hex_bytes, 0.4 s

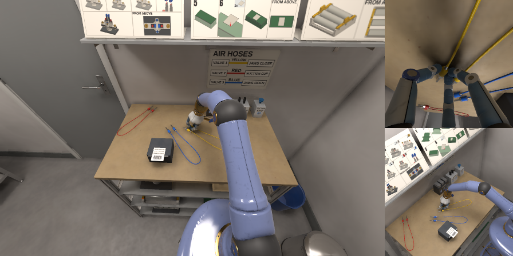R -4 677 642, -25 96 14, -62 -5 -78, 10, tips 0 -25 147, 5 3 148, -7 3 148. Base. Camera 694, 0 73 68, 100 0 0

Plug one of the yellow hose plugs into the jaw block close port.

7D57FA777800800800F2F80084E7E97BA7CD7C88577CD7C3800800800
